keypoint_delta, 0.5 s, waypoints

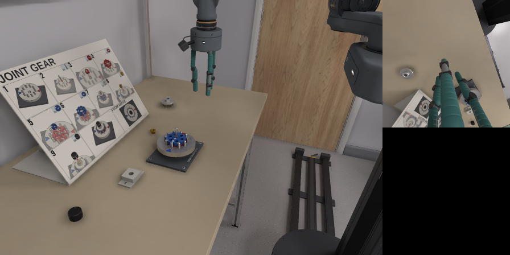R 55 345 884, 2 100 1, 98 -2 -20, 50. Base. Camera 464, 1 50 87, 100 -2 0

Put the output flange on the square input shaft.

R500500498499500500499500500 B500481500
